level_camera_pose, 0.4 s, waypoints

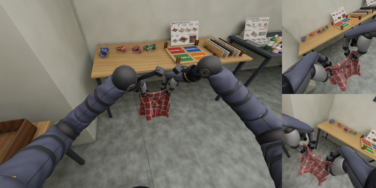R 115 385 399, -28 95 -10, -34 0 94, 0, tips 15 39 124, 23 54 126, 6 55 125, -10 42 58, -21 41 52. L 19 384 378, 30 95 2, 6 0 -100, 0, tips 16 -41 123, 24 -55 125, 5 -55 125, -11 -43 56, -22 -42 51. Base. Head 0 45. Camera 687, 0 71 71, 100 0 0
R529596350472595490466500594000t500500500i500500500m500500500r500500500l500500500 L505596345530595502506500400000t500500500i500500500m500500500r500500500l500500500 B500500500 E500500

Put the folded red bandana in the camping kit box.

Rt500506498i500497499m500497499 L504596345530595502507500400000t500490496i499506498m500507497l501501501 B522501565
